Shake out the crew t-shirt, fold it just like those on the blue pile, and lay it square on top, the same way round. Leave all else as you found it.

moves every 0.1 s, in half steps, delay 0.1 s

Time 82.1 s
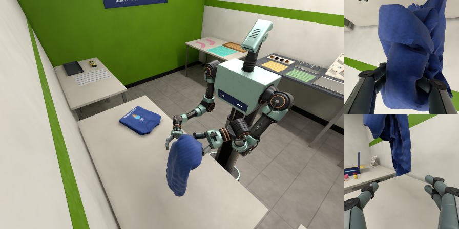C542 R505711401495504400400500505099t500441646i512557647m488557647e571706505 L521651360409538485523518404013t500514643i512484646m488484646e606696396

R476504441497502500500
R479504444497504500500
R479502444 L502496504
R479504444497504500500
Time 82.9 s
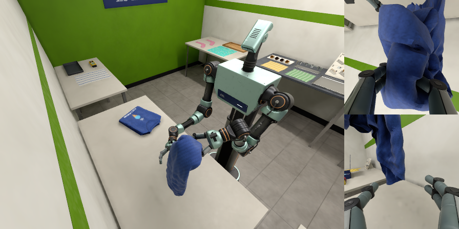C542 R496713379492500400400500508099t500441646i512557647m488557647e562702488 L520651360409538485523518404013t500514643i512484646m488484646e606696396

hold
hold
hold
hold
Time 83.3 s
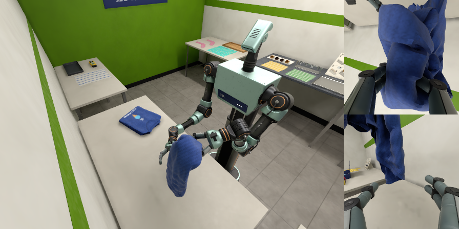C542 R496713379492501400400500508099t500441646i512557647m488557647e562703488 L521651360409538485523518404013t500514643i512484646m488484646e606696396

hold
R500498503
hold
R500498503
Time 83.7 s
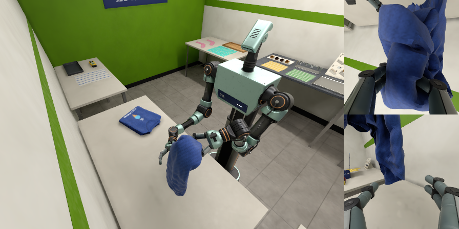C542 R496714379492501400400500508099t500441646i512557647m488557647e562703488 L520651360409538485523518404013t500514643i512484646m488484646e606696396

hold
hold
hold
hold
